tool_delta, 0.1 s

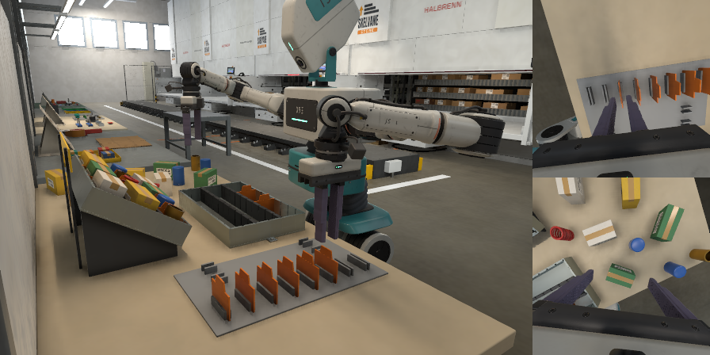R -283 222 1436, 0 100 0, 9 0 100, 128. L 131 314 735, 0 100 0, -86 0 -52, 24. Base. Camera 1259, 0 25 97, 100 -1 0

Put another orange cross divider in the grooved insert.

R500500500 L500500503 B500500500
